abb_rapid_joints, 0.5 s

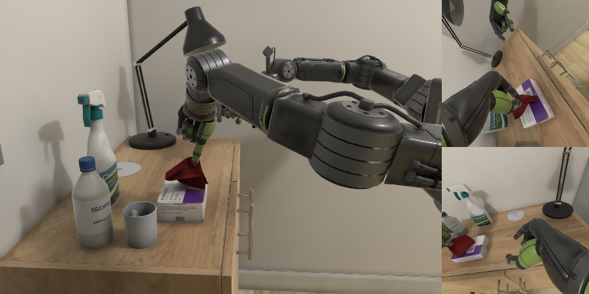R joints 127 81 -121 106 98 -37 61, 529 -323 153, 25 70 -67, 94 -35 -2, 25, tips 15 19 124, 15 75 125, 7 43 74, -10 40 66, -22 40 59. L joints 98 8 -82 59 -76 64 140, 588 -72 133, 23 2 -97, -8 100 0, 0, tips 15 -38 125, 16 -53 126, 6 -45 63, -10 -41 57, -22 -42 51. Torso joints 212. Camera 484 678 405, 6 -95 -32, -100 -7 0
T_ROB_R: MoveAbsJ [126.7,80.6,-120.6,105.5,98.4,-36.8,60.6], vmax, fine, tool0;
T_ROB_R: g_MoveTo 24.7;
T_ROB_R: Set_thumb [15.0,19.3,124.4];
T_ROB_R: Set_index [15.0,74.6,125.4];
T_ROB_R: Set_middle [6.6,43.4,74.1];
T_ROB_R: Set_ring [-9.9,40.1,65.9];
T_ROB_R: Set_little [-21.7,39.5,59.3];
T_ROB_L: MoveAbsJ [98.2,8.1,-82.5,58.9,-75.9,64.1,140.1], vmax, fine, tool0;
T_ROB_L: g_MoveTo 0.0;
T_ROB_L: Set_thumb [14.5,-37.9,125.1];
T_ROB_L: Set_index [16.3,-53.4,126.1];
T_ROB_L: Set_middle [6.4,-44.5,63.2];
T_ROB_L: Set_ring [-10.2,-41.4,56.7];
T_ROB_L: Set_little [-21.8,-41.6,51.4];
Set_torso [211.6];

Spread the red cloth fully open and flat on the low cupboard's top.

T_ROB_R: g_MoveTo 24.8;
T_ROB_R: Set_thumb [15.0,19.1,124.5];
T_ROB_R: Set_middle [6.5,43.4,74.2];
T_ROB_R: Set_ring [-10.0,40.1,65.9];
T_ROB_R: Set_little [-21.4,39.6,58.8];
T_ROB_L: MoveAbsJ [105.9,1.7,-79.8,51.0,-76.0,65.0,139.8], vmax, fine, tool0;
T_ROB_L: Set_thumb [16.6,-52.3,120.6];
T_ROB_L: Set_index [19.0,-38.0,120.1];
T_ROB_L: Set_middle [6.4,-44.7,62.9];
T_ROB_L: Set_ring [-10.2,-43.4,55.7];
T_ROB_L: Set_little [-21.5,-41.7,51.4];
